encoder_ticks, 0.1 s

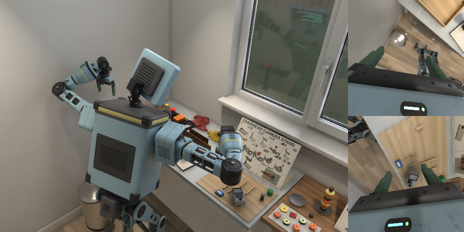R joints 112 106 -92 135 89 -90 -33, 270 -461 212, 0 0 -100, 87 -49 0, 78. L joints 160 82 -106 119 -68 115 -139, 333 420 406, 0 1 -100, 1 -100 -1, 110. Torso joints 449. Base. Camera -996 -820 1370, 73 40 -55, 48 -88 0
3326,3257,1003,3579,3061,1029,1678,78,3869,2980,840,3400,1272,3351,467,110,449,0,0,2048

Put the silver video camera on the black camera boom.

3307,3324,974,3551,3030,1064,1680,78,3868,2980,840,3400,1272,3351,466,110,449,0,0,2048
